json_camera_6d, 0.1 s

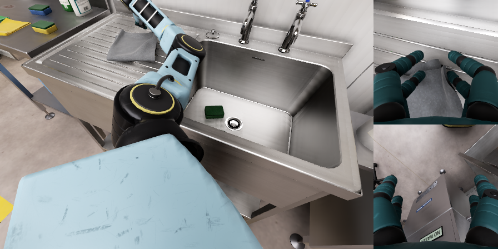R 427 301 110, 0 60 80, -34 -75 56, 112, tips 19 -66 131, 19 66 131, -19 66 131, -19 -66 131. L -164 -461 760, 7 -20 98, 99 16 -4, 35, tips 19 26 131, 19 -26 132, -19 -25 131, -19 26 131. Camera 1301, 0 -59 -80
{"right": {"position": [0.427, 0.301, 0.110], "rotation": [-0.940, 0.275, -0.204, -0.342, -0.754, 0.560], "gripper": 0.112, "thumb": [0.019, -0.066, 0.131], "index": [0.019, 0.066, 0.131], "middle": [-0.019, 0.066, 0.131], "ring": [-0.019, -0.066, 0.131]}, "left": {"position": [-0.164, -0.461, 0.760], "rotation": [0.152, -0.967, -0.204, 0.986, 0.163, -0.036], "gripper": 0.035, "thumb": [0.019, 0.026, 0.131], "index": [0.019, -0.026, 0.132], "middle": [-0.019, -0.025, 0.131], "ring": [-0.019, 0.026, 0.131]}}

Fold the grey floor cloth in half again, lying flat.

{"right": {"position": [0.427, 0.301, 0.110], "rotation": [-0.940, 0.274, -0.204, -0.342, -0.755, 0.559], "gripper": 0.112, "thumb": [0.019, -0.066, 0.131], "index": [0.019, 0.066, 0.131], "middle": [-0.019, 0.066, 0.131], "ring": [-0.019, -0.066, 0.131]}, "left": {"position": [-0.172, -0.464, 0.746], "rotation": [0.105, -0.976, -0.192, 0.994, 0.111, -0.020], "gripper": 0.045, "thumb": [0.019, 0.031, 0.131], "index": [0.019, -0.030, 0.131], "middle": [-0.019, -0.031, 0.131], "ring": [-0.019, 0.030, 0.131]}}
